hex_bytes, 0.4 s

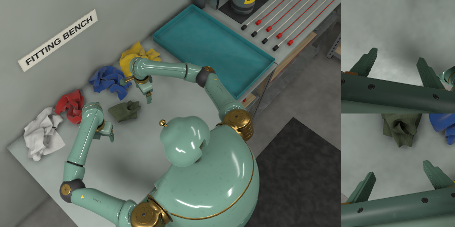R -119 1426 919, 1 100 0, -52 0 86, 95. L -287 1396 671, 0 100 0, 99 0 -14, 80. Base. Camera 2330, 1 87 49, 100 -1 0

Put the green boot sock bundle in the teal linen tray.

8F587884C7C37E14DA221800800800800800800467800800800
